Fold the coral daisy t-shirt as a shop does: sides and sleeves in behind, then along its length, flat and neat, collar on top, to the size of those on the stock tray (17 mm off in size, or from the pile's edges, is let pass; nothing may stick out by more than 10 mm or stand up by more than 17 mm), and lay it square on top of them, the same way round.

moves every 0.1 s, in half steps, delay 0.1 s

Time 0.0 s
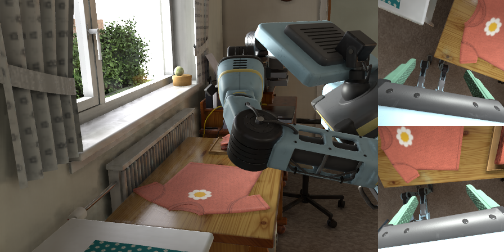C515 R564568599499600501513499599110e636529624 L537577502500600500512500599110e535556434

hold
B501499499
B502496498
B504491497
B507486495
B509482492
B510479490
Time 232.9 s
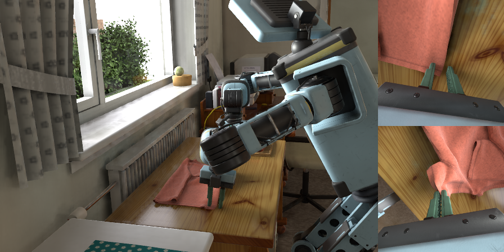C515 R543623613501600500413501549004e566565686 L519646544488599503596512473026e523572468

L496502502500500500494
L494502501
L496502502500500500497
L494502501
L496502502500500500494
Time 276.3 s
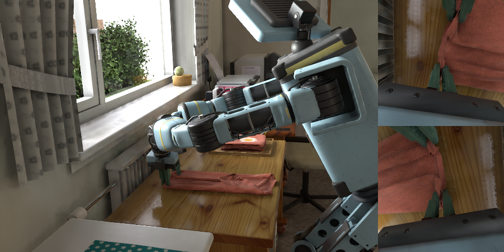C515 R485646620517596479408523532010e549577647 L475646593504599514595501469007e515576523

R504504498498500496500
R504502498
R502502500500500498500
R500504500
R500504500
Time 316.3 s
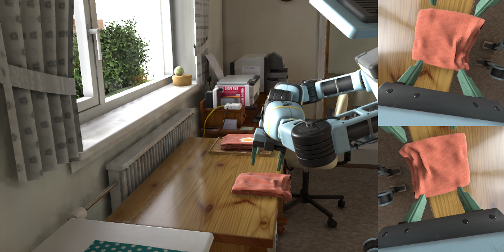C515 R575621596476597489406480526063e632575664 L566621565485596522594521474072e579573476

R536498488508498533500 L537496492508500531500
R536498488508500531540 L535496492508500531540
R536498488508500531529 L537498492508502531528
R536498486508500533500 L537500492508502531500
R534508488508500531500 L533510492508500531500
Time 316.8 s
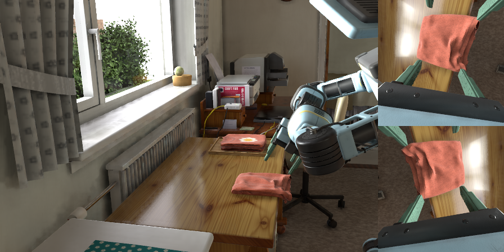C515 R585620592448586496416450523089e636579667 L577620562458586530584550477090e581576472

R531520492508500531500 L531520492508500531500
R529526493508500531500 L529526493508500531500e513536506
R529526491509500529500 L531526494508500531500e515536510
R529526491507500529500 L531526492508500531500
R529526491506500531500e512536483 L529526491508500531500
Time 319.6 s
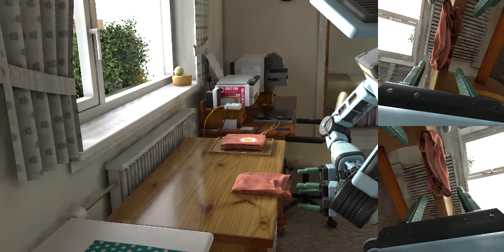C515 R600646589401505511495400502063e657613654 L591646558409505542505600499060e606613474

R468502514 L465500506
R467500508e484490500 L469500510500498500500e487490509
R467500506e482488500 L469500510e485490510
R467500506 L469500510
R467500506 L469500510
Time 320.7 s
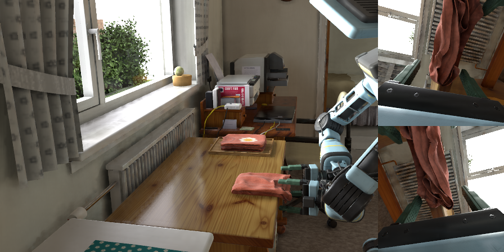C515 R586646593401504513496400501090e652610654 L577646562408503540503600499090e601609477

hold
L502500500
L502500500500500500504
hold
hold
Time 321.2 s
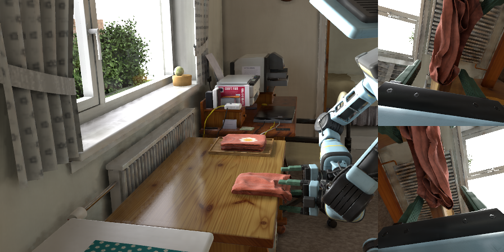C515 R586646593401504513496400501083e652610654 L577646562408504540503600499084e601609476

R500500500500500500494 L500500500500500500494
hold
R500498500
hold
R500500500500500500494 L500498500500500500494
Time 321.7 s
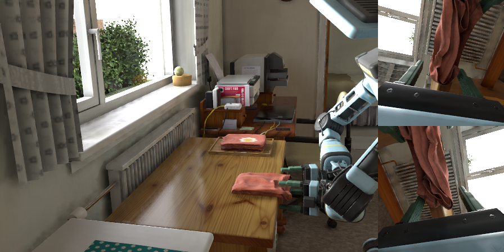C515 R586646593401504513496400501077e652610654 L577646562408504540503600499078e601609476

R500500500
hold
hold
R500500500500500500494 L500500500500500500493
hold
R502498500500500500493 L500500500500500500494
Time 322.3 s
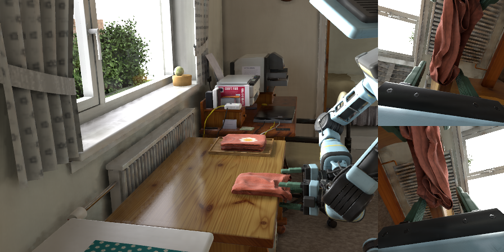C515 R586646593401504513496400501065e652610654 L577646562408504540503600499065e601609476

hold
L502498500
R500500500500500500494 L502498500500500500494
hold
R500500500500500500494 L500500498500500500494
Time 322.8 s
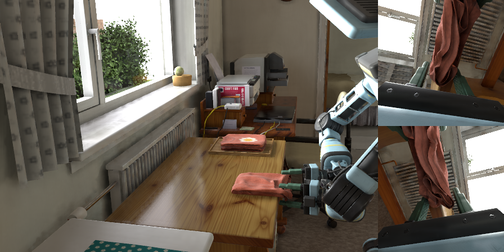C515 R586645593401504513496400501052e652610655 L577646562408504540503600499053e601609476

hold
R500498500
R500498500500500500490 L500498500502500500490
R500500500500500500490 L500498500502500500490
R500500500500500500504 L500500500500500500504
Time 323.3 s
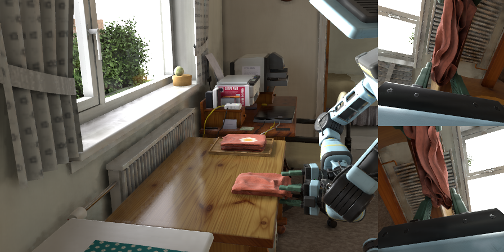C515 R586645593401504512496400501036e652610655 L577645561408503540503600499037e601609476

L502500500
hold
hold
R500500500500500500490 L500500500500500500490
R500500500500500500490 L500500500500500500490
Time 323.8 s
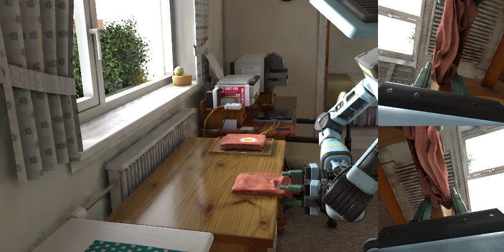C515 R586645593401504512496400501040e652610655 L578645561408503540503600499041e601609476

hold
R500500500500500500504 L500498500500500500503
R500500500500500500496 L500498500500500500496
R500498500500500500490
hold
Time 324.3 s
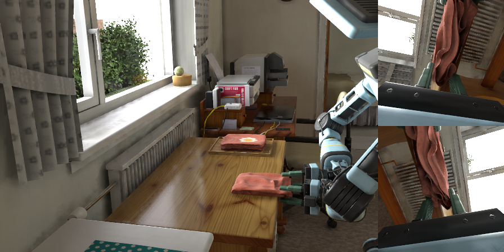C515 R586645593401504512496400501028e652610655 L578645561408503540503600499029e601609476

R500500500500500502503
hold
hold
hold
L500500500500500500504
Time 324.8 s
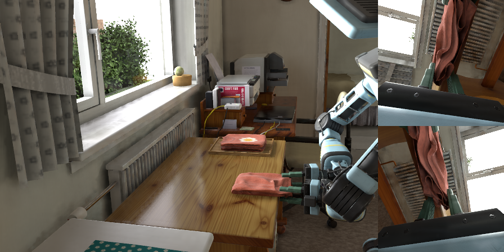C515 R586645593401503512497400501027e652610655 L578645561408503540503600499027e601609476

hold
hold
L500500500500500500496
hold
hold
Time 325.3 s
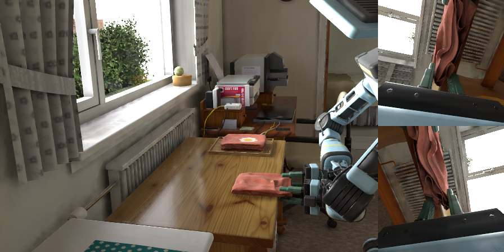C515 R586645593401503512497400501027e652610655 L578645561408503540503600499027e601609476

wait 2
R500498500500500498496 L500500500500500500496
R500498500500500498490 L500500500500500500490
hold
R500500502500502500494 L500500500500500500495
hold
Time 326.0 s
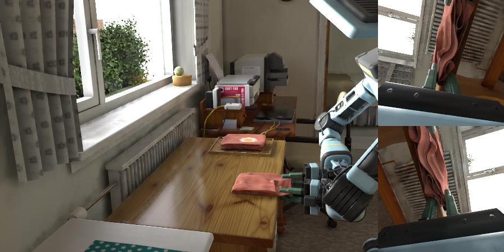C515 R586645593401504512496400501018e652610655 L578645561408503540503600499017e601609476

R500500500502500500497 L500500500500500500497
hold
R498500500500500500496 L500500502500500500496
hold
L498500500
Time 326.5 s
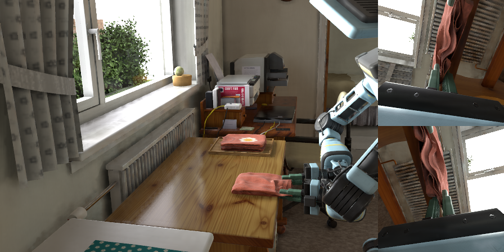C515 R586645593401504513496400501008e652610655 L578645561408503540503600499008e601609476

hold
hold
hold
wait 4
R500492500498500496500 L500492500499500494500
R500484500497500490500 L500484500497500490500
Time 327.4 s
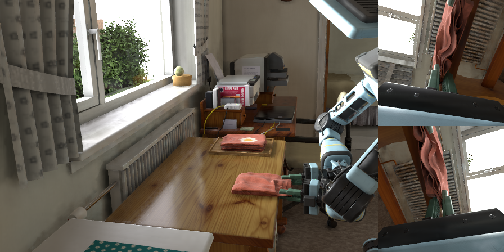C515 R586645593401504513496400501008e652610655 L577645561408504540504600499008e601609476

R500480500497500488500 L500480500497500488500
R500482500497500488500e490484513 L500482500495500487500e487484492
R500482500497500488500 L498482502495500487500e485482494
R500482500497500488500 L498482502497500488500
R500484500497500488500 L500482500497500488500
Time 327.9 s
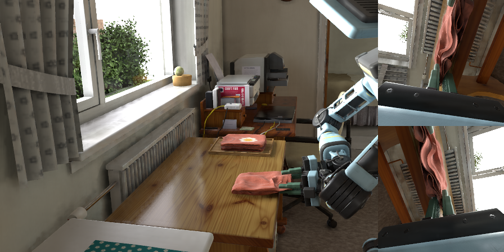C515 R586640593402516513485401504008e651606658 L577640561409516539515599496008e598606474

R500482500495500487500 L500480500495500487500
R500478500496500485500 L500478500496500485500
R498476502496500481500 L498476500496500481500
R498476502494500479500 L498476500494500479500
R498474500494500479500 L498474502494500479500
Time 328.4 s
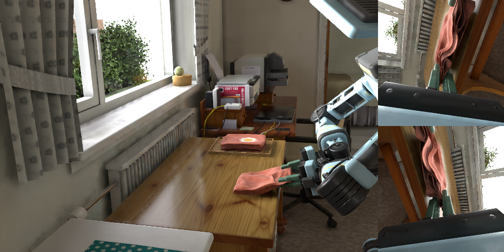C515 R586634593405530512470405508008e649603661 L577634561413530538529595492008e596602471

R498474500494500479500 L498474502494500479500e480476498
R498476502494500479500 L498474500494500479500e480474500
R496474502494500479500 L498474500494500479500
R498474500494500479500e481474508 L498474500494500479500
R498474500494500479500 L496474500494500479500
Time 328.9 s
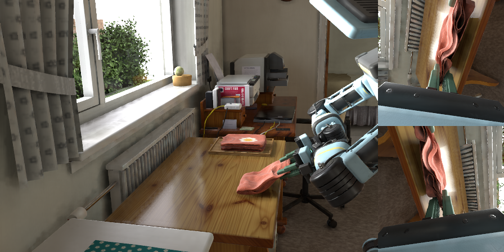C515 R585627593413549510453413513008e647598664 L576627562420548536547587487008e591596471

R498474502494500479500 L496474502494500479500
R498474502495500477500 L496474502493500477500
R496474502495500477500 L498474502493500477500
R496472500495500477500 L498472502495500477500
R496472500495500475500 L498472500495500477500
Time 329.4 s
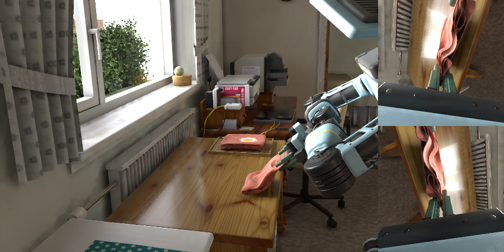C515 R584620594425565506436425518008e642591665 L576620562432566533564575482008e587590471

R498472500495500475500 L496472500493500477500
R498474502495500477500 L496472502493500475500
R496474502495500477500 L496472502493500475500e483468508
R496472502495500477500 L498472500495500477500
R498472500493500475500 L498472500495500477500
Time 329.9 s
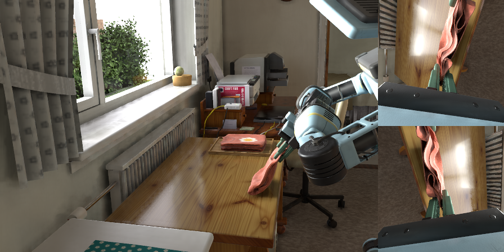C515 R583613594441580502422442521008e637585665 L575613562449581529579558478007e583583473

R498472502493500475500 L498472502493500477500
R500470500495500477500 L500470502493500477500
R500468500494500479500e481472494 L502468500495500477500
R502468498494500479500e483472494 L502468498494500479500
R502468498494500479500e483474492 L502468498494500479500
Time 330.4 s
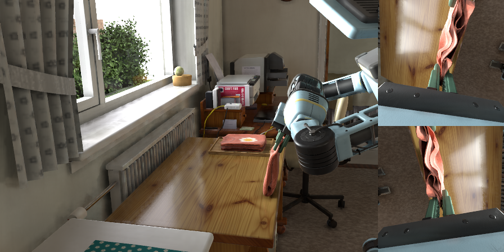C515 R583605594459591497411461524008e633579664 L575605562467591524589539476007e580577476

R502470500495500477500e483466494 L502468500494500479500
R502470500495500477500e484456500 L502470500494500479500e489466511
R502468500494500479500e486448502 L502468498494500479500e487454507
R504468500496500479500e488450503 L504468498494500479500e489460507
R508468499496500483500e490460499 L508468497494500483500e491462505
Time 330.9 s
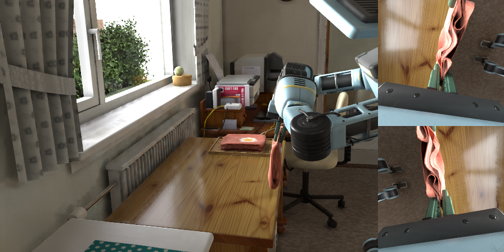C515 R584596594478597492405480526008e629568663 L575596562485597519595520474007e578569479

R512468497497500488500e494464501 L510468497495500487500e494458501
R514470498497500490500e496460503 L513468495497500490500e494464499
R514468498497502490500e496466502 L515468496497500492500e495464495
R515468496497502490500e494476497 L515470496497500492500e496460498
R513466495499500492500e496468498 L513468495497500492500e498466500
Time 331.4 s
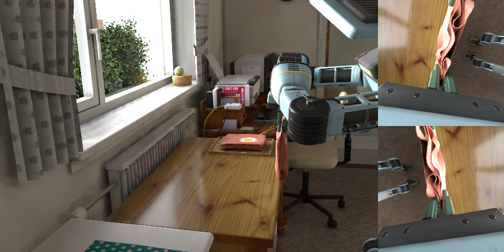C515 R587587593488599489404492527008e627558664 L579587561495599516596509473007e576559480

R514470498499500492500e500462502 L513468495497500490500e498478502
R514470498497500492500e500466502 L515468496499500490500e500470502
R517474496499500494500 L519472496499500494500e500460498
R521474494500500496500 L521474494
R523478495e502476502 L523478493
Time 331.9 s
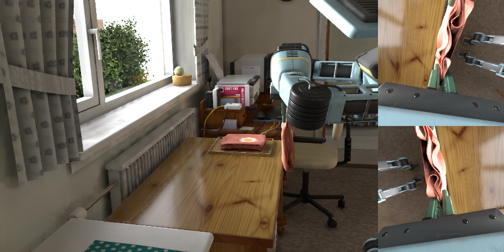C515 R591579591495599487404498527008e626550664 L583579560502599514596501473007e575549480

R523478495e507466509 L523478493500500498500
R523476495498500498500e505470505 L523478495
R523476495e504480502 L521476494498500498500
R521476494 L521476494
R521478494500500498500 L523478495
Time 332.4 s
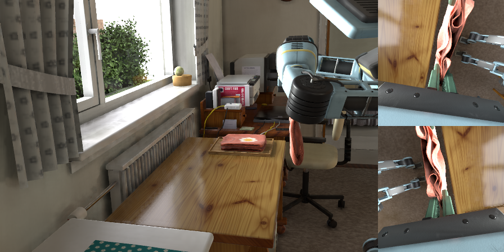C515 R598573590496599487404499527008e627543665 L589573558503599513596500473007e576545480

R521482494 L521482494e502478498
R517486496 L517486494e503476492
R515488496 L515488496e503478490
R515490496 L515488496e503480492
R515490496 L515488496e502484496
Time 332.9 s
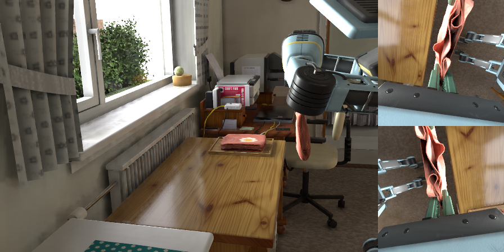C515 R602569588496599487404500527008e627540664 L594569557503599514596500473007e576540479

R514490498 L515490496e502486496
R508490499 L508492499e502490500
R504498500
R500502500
hold
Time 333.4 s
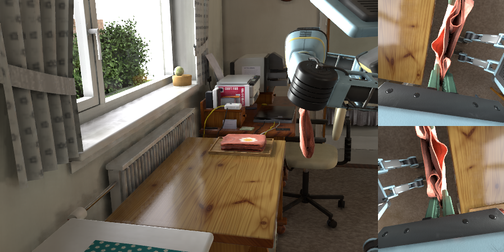C515 R605567588496599487404500527008e628539664 L596567556504599513596500473007e577537478

hold
hold
hold
hold
hold
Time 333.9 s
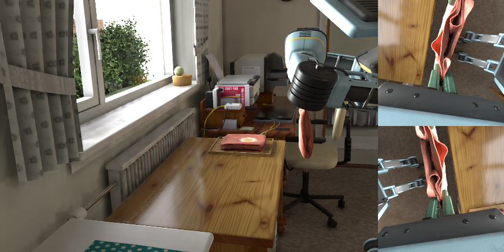C515 R605567588497599487404500527008e628539664 L596567556504599513596500473007e577537478

hold
hold
hold
hold
hold
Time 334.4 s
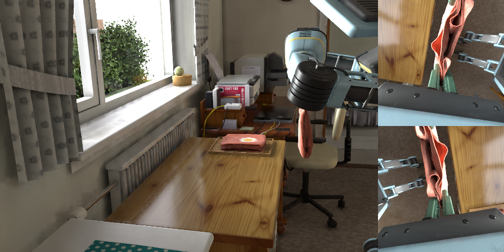C515 R605567588497599487404500527008e628539664 L596567556504599513596500473007e577537478

hold
hold
hold
hold
hold
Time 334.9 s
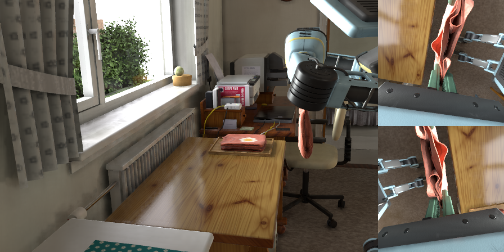C515 R605567588497599487404500527008e628539664 L596567556504599513596500473007e577537478

hold
hold
hold
hold
hold
hold
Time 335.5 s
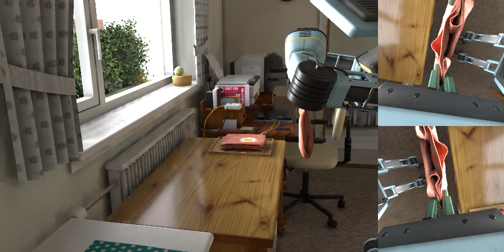C515 R605567588497599487404500527008e628539664 L596567556504599513596500473007e577537478

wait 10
B501498500
B502496500
B503493500
B505489501
B506486501
B507484501
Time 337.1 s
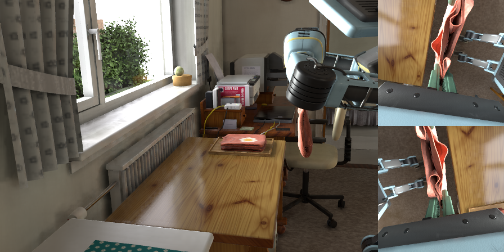C515 R604567591497599487404500527008e627539667 L595567559504599514596500473007e576537481

B508481501
B510478501
B511476501
L500500502 B512474501
B512472501
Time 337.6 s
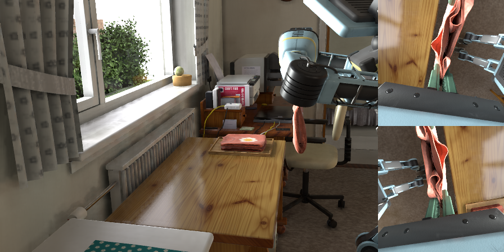C515 R602567602497599487404500526008e625539679 L594567570504599514596500474007e575537492

B513470502
B514468502
B515466502
B516464501
B517463501
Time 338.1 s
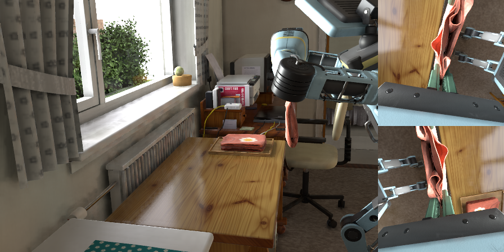C515 R599567619497599487403500526008e621539696 L591567588503599514597500474007e573537510

B517462502
B517461502
B518461502
B518460502
B518460502
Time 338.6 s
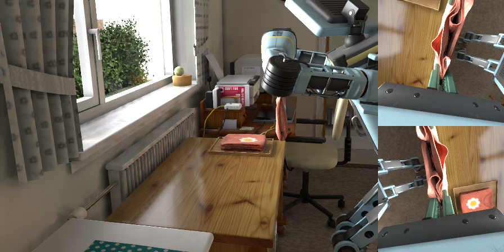C515 R595567641497599487403500525008e617539718 L587567610503599514597500475007e569537531

B518460502
B518460502
B517461502
B517462502
B517462502
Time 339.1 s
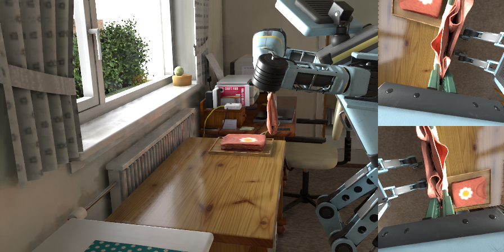C515 R591567664497599487403500524008e612539741 L583567632503599513597500476007e566537554

B516463502
B515465502
B515467501
B514468501
B513470501
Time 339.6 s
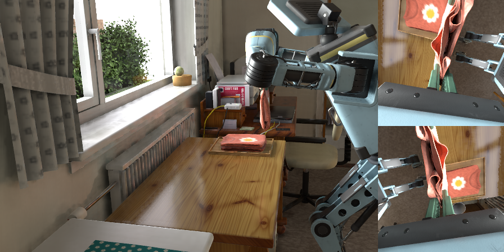C515 R587567684497599487403500524008e608539761 L580567653503599513597500476007e563537574

B512472502
B512474502
B511477501
B509480501
B508482501
